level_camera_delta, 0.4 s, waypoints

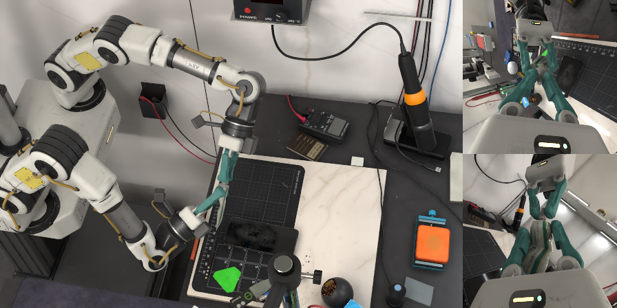R -135 1312 821, 78 -36 51, -5 -85 -53, 34. L -119 1282 849, -30 71 -64, 28 70 65, 7. Camera 1493, -7 82 57, 100 8 0

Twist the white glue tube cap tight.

R499500502500500500466 L500500498468574433493
